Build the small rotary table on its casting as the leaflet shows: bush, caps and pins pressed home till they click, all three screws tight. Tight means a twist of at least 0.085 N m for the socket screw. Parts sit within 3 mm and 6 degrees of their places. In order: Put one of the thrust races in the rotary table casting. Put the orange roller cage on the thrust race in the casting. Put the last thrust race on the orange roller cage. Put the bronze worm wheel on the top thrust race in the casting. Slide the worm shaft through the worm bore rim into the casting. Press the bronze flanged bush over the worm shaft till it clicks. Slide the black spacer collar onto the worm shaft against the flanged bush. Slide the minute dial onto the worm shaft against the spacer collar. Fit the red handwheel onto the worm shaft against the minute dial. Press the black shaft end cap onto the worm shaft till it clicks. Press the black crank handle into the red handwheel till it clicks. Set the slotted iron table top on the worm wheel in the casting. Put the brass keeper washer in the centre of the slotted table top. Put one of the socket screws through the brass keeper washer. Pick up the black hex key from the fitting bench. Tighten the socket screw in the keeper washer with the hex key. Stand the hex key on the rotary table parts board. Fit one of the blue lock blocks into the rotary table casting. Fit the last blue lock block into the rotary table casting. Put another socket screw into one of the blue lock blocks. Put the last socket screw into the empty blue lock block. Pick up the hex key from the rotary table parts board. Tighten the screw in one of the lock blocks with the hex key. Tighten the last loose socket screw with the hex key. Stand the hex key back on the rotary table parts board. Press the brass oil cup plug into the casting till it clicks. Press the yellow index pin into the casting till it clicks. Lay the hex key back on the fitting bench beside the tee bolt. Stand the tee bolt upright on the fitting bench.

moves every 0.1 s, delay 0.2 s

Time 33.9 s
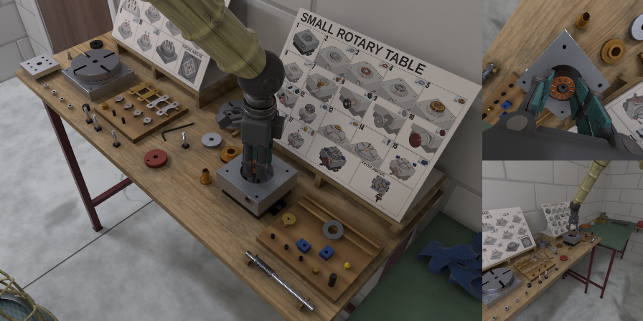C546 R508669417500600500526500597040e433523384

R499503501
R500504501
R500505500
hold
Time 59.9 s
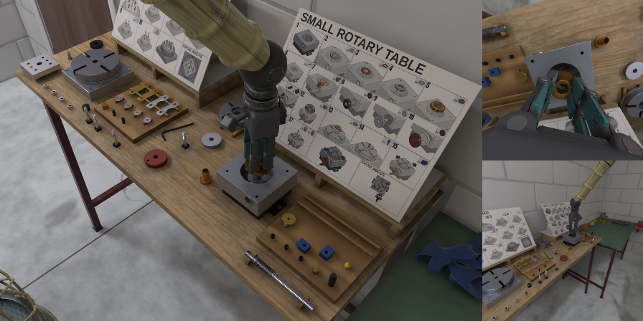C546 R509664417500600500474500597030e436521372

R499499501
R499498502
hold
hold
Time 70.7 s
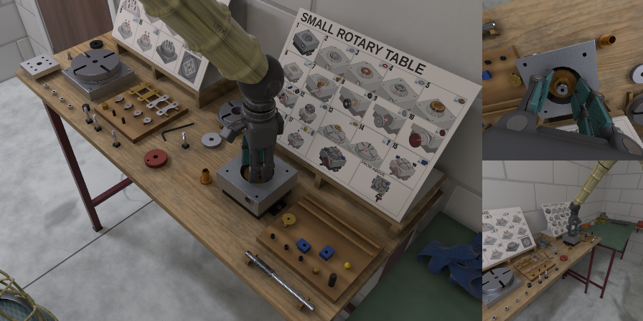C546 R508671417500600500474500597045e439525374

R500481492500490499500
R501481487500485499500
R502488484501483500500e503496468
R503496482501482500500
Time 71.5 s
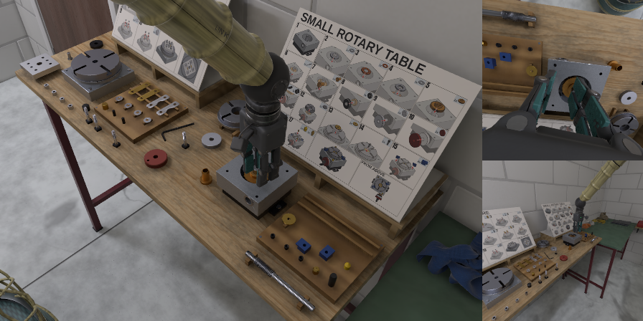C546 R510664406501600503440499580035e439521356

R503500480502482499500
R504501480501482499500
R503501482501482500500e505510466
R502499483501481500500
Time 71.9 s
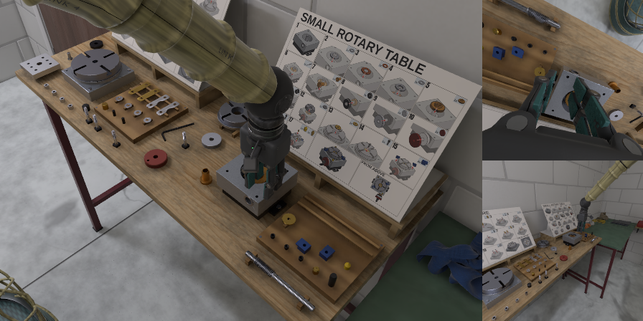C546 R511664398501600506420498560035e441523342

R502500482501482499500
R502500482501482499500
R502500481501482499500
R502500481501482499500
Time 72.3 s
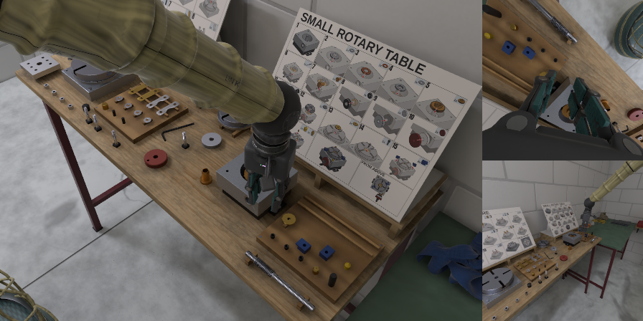C546 R512664390500600508406498535035e443527328

R502500482502482499500
R503500482502482499500e501516466
R503500481501481499500
R503501481501482499500
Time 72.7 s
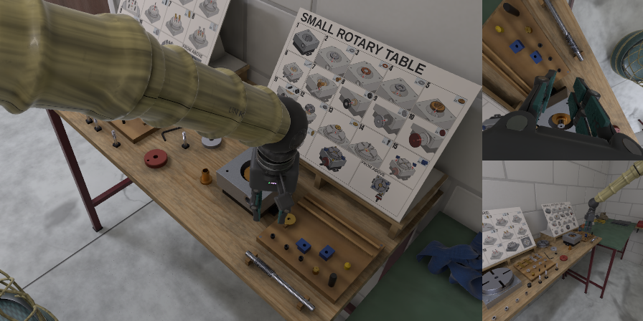C546 R514664381499599510400498508035e443532314

R504502481501482500500
R504504480501482500500e500507487
R506506479501482500500e499499499
R508507479501482500500e501500502
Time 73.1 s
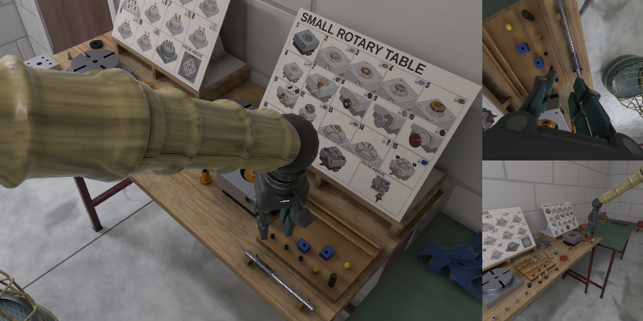C546 R515665373497599512402499479035e443539300

R509510478501482500500e503504502
R510511477501482500500e505505503
R511512477501481501500e507507504
R512513477502482501500e507508505
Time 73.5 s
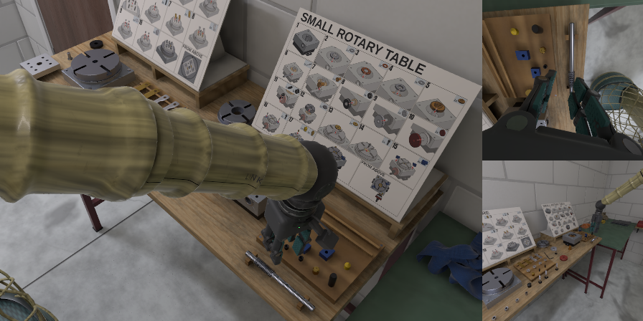C546 R519669363493599513411500453035e444540300

R510516480502484501500e508510504
R507517485501486500500
R502518492500492500500
R497518499
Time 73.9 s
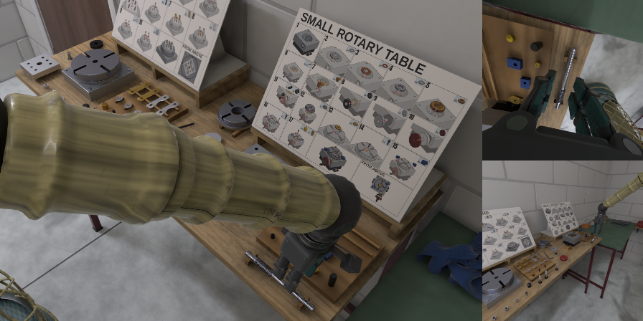C546 R524676354488598513426500432035e447544301

R497512503
R497507504
R497501503
hold
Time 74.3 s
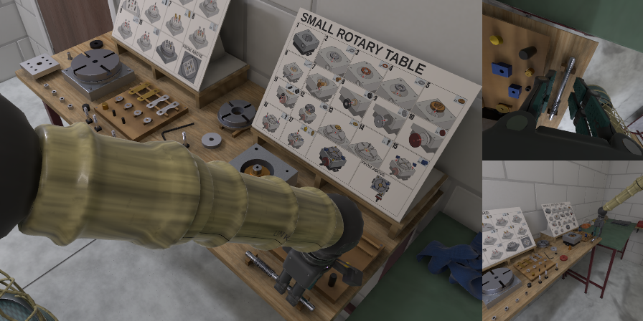C546 R525683352487598513430500429035e449549301

hold
hold
hold
hold
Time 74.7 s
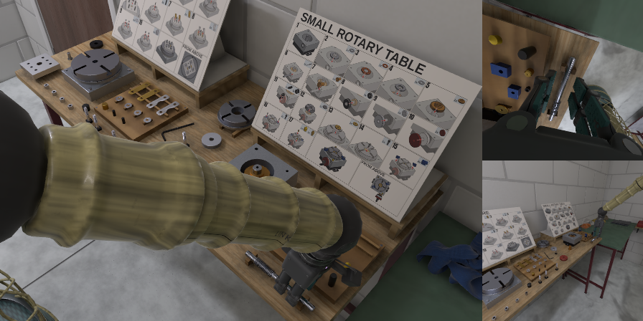C546 R525683352487598513429500429035e449547302

R498500502
R498501502500499500500
hold
hold
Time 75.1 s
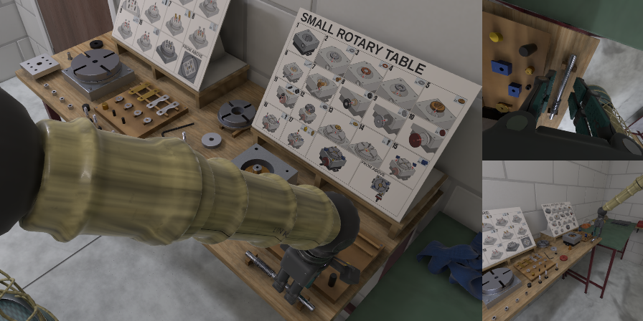C546 R524683353488598512430500429035e449547302

hold
hold
hold
hold
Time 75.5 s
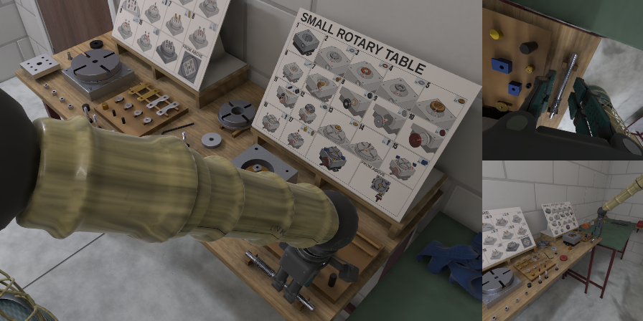C546 R524683353488598512430500429035e449548302

hold
hold
hold
R500501499
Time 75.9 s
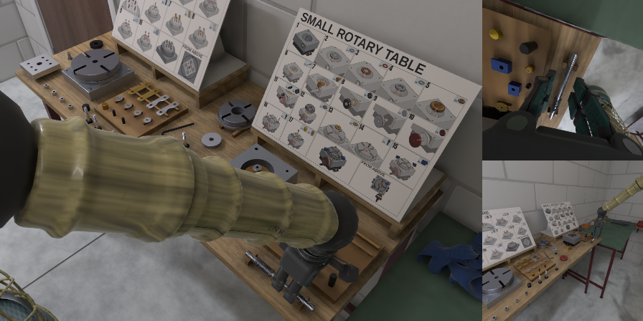C546 R524683353487598512430500429035e450549301

R499502500
R498505501
R497508501499501499500
R497508501
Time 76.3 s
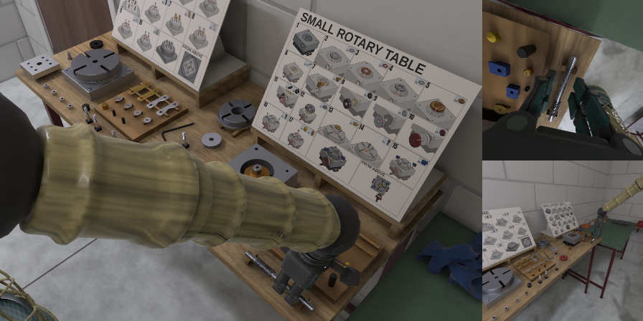C546 R524685353487598513430500429035e450550301

R498507502
R497505502
R497503501500500500500
R498501501
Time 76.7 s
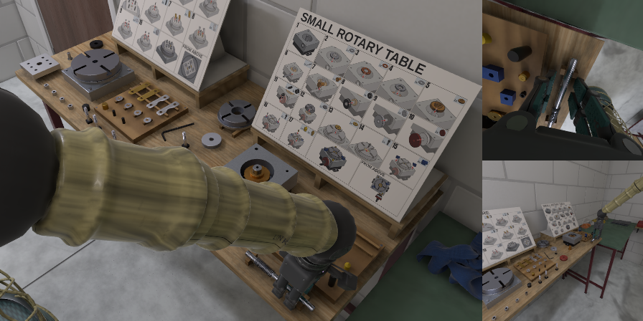C546 R524689353488599512429500429035e451550303

hold
hold
hold
hold
hold
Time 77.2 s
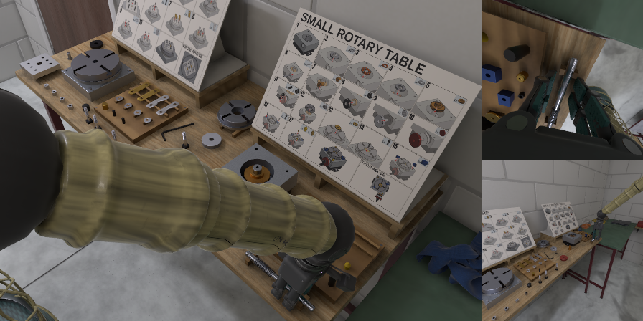C546 R524689353488599512429500429035e451550303

hold
hold
R499500501500500500496
R498501501
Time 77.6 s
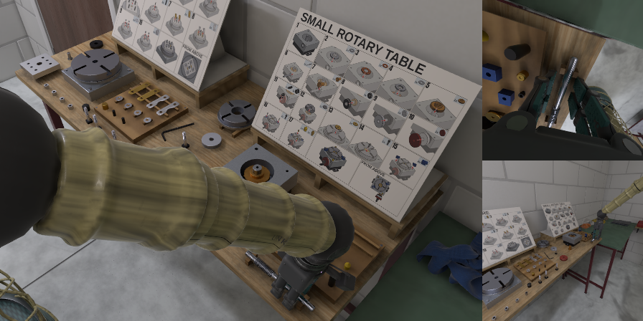C546 R523689353488599512429500429035e451551303

hold
hold
hold
R500500500
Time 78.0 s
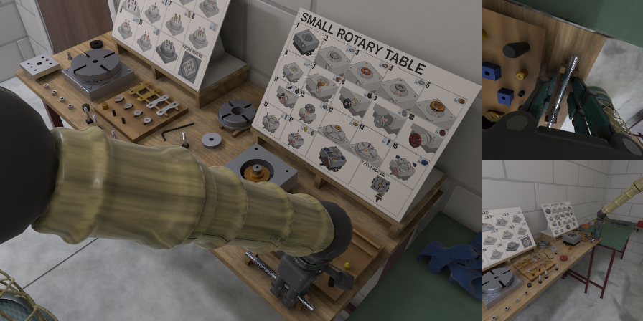C546 R523689353488599512429500429031e452551303

hold
hold
hold
hold
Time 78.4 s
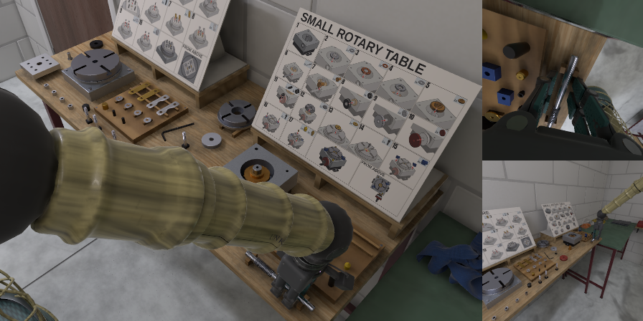C546 R523689353488599512429500429031e452552302

R501500499
hold
hold
hold
R500500499500500500490
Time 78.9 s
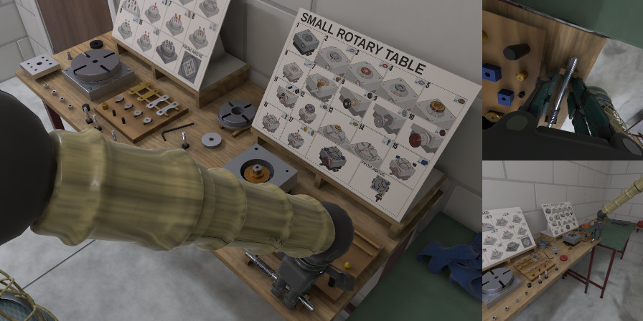C546 R523689353488599512429500429031e452552302

R500500499500500500490
R500500499500500500472
R499500501
hold
hold
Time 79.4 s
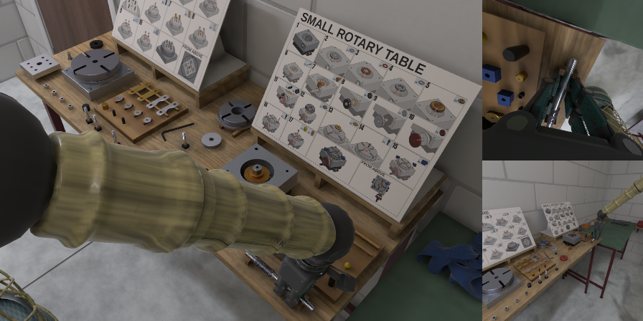C546 R524689353488599512429500429020e452552302

hold
hold
hold
hold
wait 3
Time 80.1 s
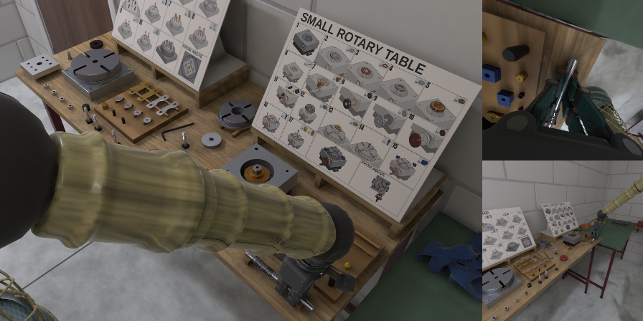C546 R523690353488599512429500429011e452552302

R499497501
R500494501
R499488501
R498484501500501500500
R496482501500502500500
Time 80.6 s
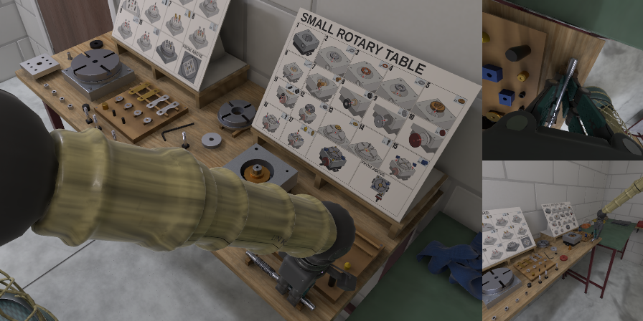C546 R524688353488599512430500429011e452551302

R493480502500504500500
R486482502500509500500
R478486502500514500500e490480506
R475488503500516500500e490478513
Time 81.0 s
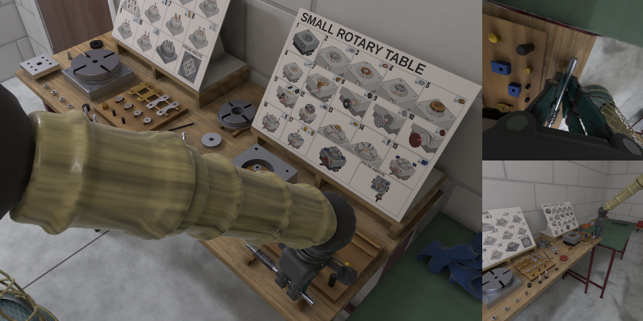C546 R523681353489599513426500433011e448545302

R475489504500517500500
R475490503500517501500e492488505
R476491502500516501500e494488509
R478493503500516500500e495488514
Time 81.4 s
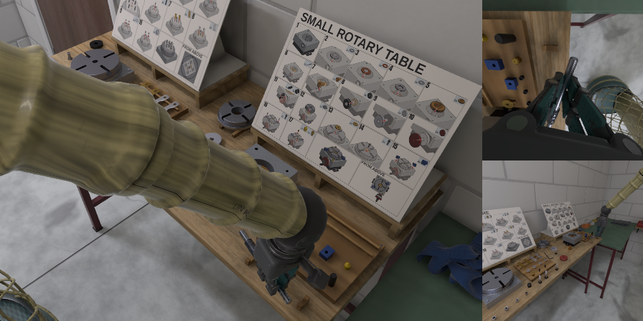C546 R513677353493599515411501454011e441532309

R480495503500517500500
R481496503501517501500
R483498504501516501500
R485502506501516501500
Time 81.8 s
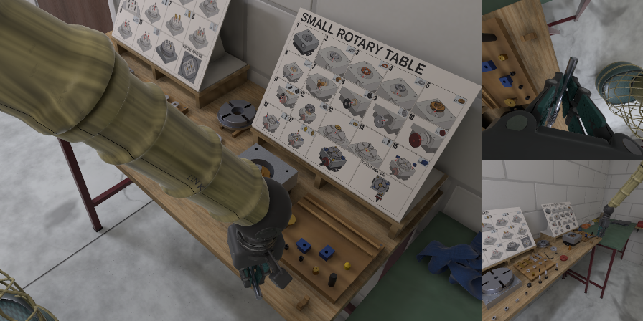C546 R503674355497599516402501478011e435522317

R488504507501517501500
R488504507501516501500
R485501510500516500500
R482499512500517500500
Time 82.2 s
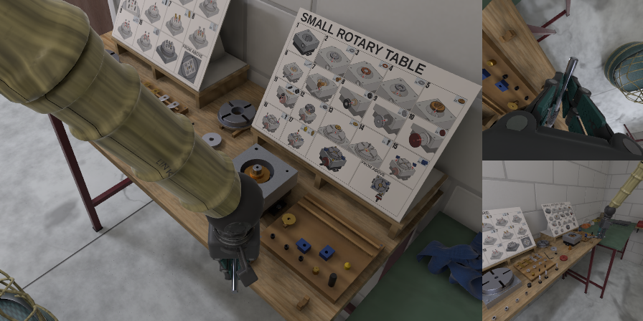C546 R496675358500598518400500503011e433518321

R481499515500517500500
R482499515500516500500
R484500513500516500500
R485501511501516500500
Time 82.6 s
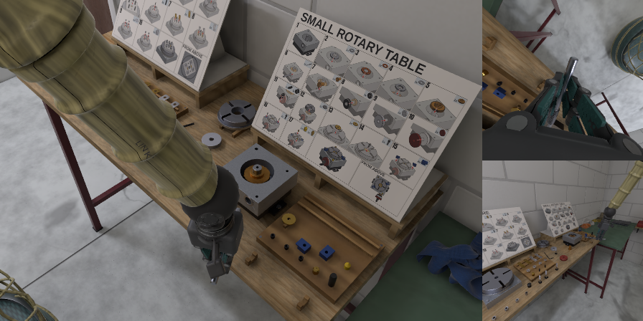C546 R490675363505598517404500528011e431514331

R487503510501517500500
R487503510501517500500
R484501512500516500500
R485499514500515500500
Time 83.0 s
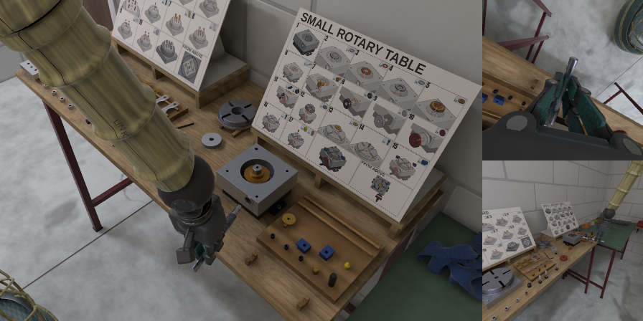C546 R483677368509598515415500552011e429511340

R488500513500514500500
R496501510500509500500
R503502508501503500500
R505501506
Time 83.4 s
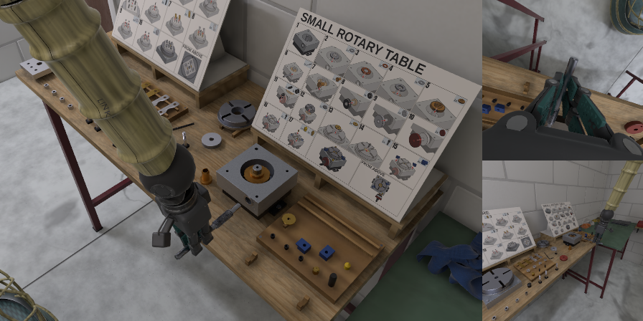C546 R478677373512598512428500569011e427509351

R503500503
hold
R500498501
hold
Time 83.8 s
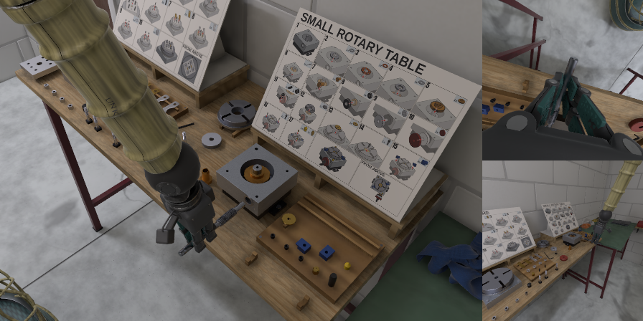C546 R480678375512598513429500570011e428510353

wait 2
R499499500
hold
R499499499
hold
R500499500
R501498502500501500500
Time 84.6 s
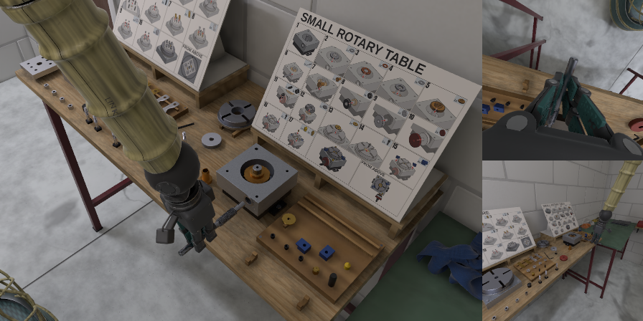C546 R480678375512598513429500570011e428510353

R502498503
R503498503
R504498504
R505499505
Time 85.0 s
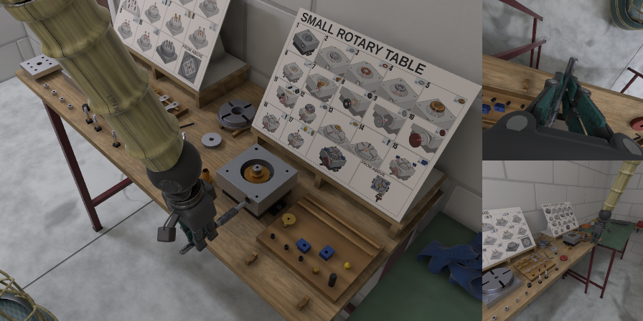C546 R480678376512598513429500571011e428510354

R506499506
R506499506
R505499506
R505499506
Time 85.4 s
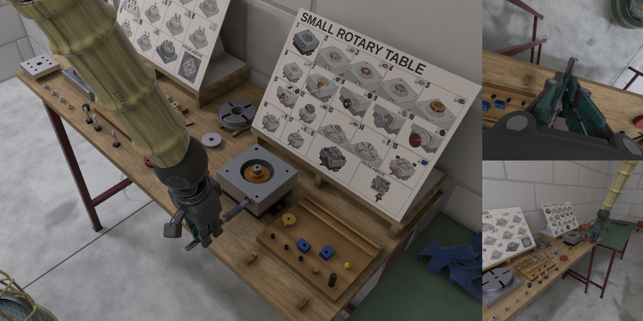C546 R483677378512598513429500571011e428511356

R505499506
R504499504
R502498503
hold
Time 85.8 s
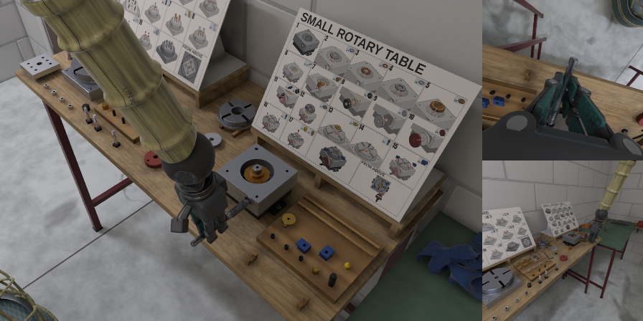C546 R485678380512599513429500571011e429512358

hold
R500499500
hold
hold
hold
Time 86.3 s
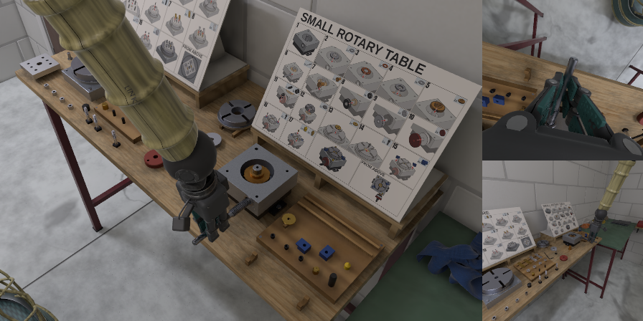C546 R486677381512598513429500571011e429512358

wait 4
R500499501
R501499502
R501499502
R501499503
R502498503e499500508
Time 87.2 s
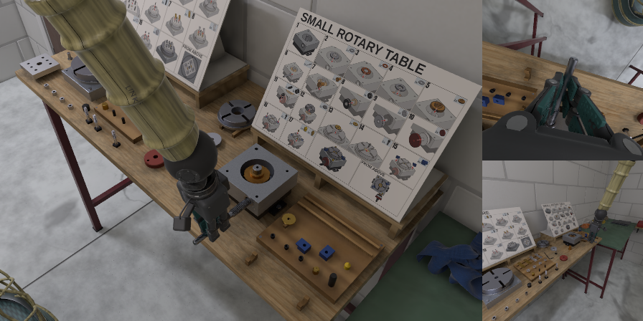C546 R486678381512598513429500571011e429512359

R502498503
R502498503
R502498502
hold
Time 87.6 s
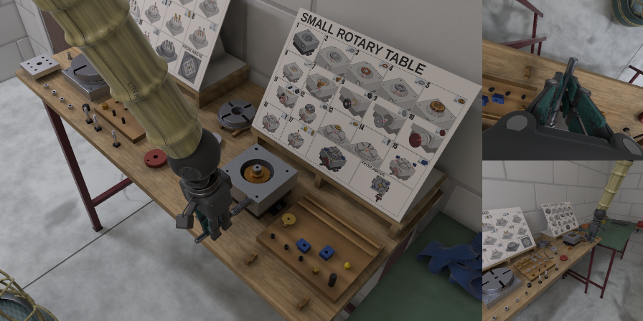C546 R487678382511599512429499570011e429512362

hold
hold
R500498501
R502498502
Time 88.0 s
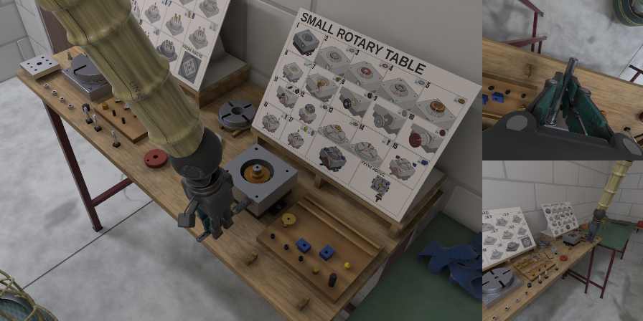C546 R488678383511599512429499570011e429513362

R504498504
R505498506
R506498507
R506498507
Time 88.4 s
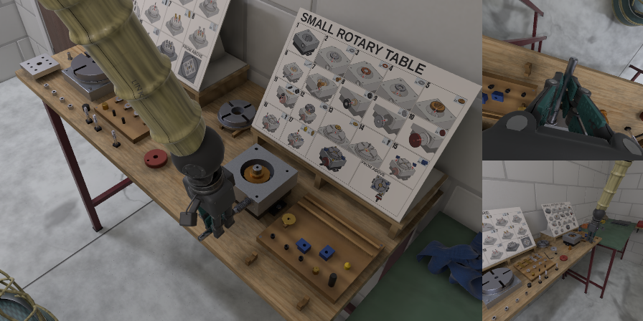C546 R489678384511599512429499570011e430513363

R506498506501501499500
R506497506
R504497505
R502497504
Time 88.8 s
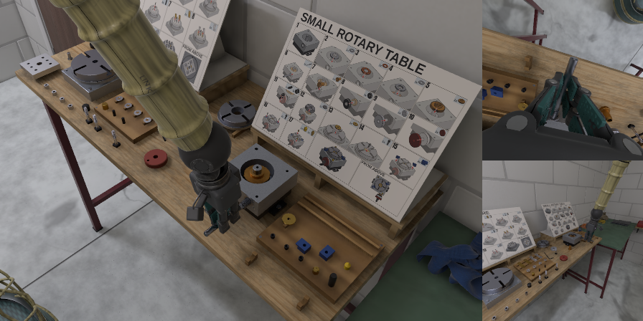C546 R491678387511599512429499571011e430514366

R501497502
hold
hold
hold
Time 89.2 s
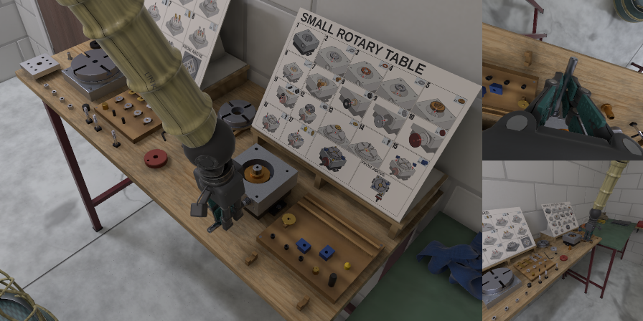C546 R493678388511599512429499571011e431515367

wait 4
R501497501
R502498502
R503498504
R504498505
R505498505
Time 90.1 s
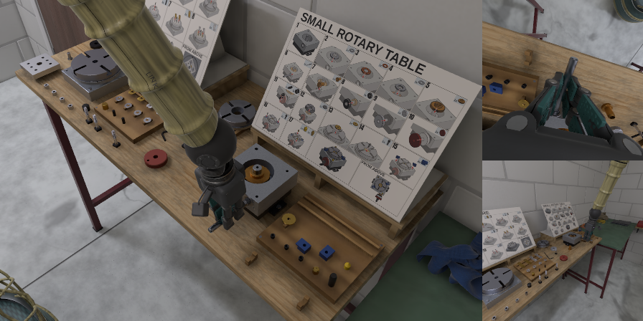C546 R493678389511599512429499571011e431515368

R505498506
R505498506
R504498505501500498500
R503498504
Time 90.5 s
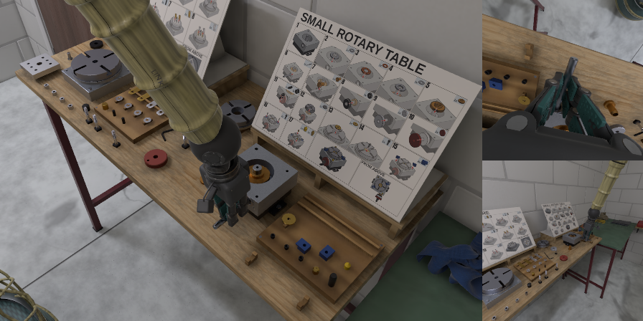C546 R496678391512599512429500571011e431516369

R502497503
R501497502
hold
hold
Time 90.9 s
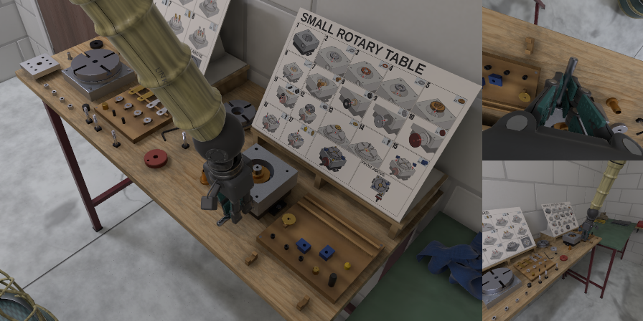C546 R497678392512598512429500571011e432516371

hold
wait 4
R499499500500500500515
hold
R499499499
